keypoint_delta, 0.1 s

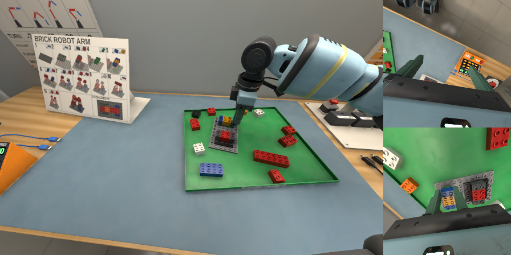R 169 307 356, 0 100 0, -27 0 -96, 30. L -364 42 57, 0 100 0, -100 0 -9, 110. Base. Head -5 45. Camera 361, 0 71 70, 100 0 0

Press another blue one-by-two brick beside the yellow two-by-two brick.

R501500500491500471507500529 L500500500 B500500500
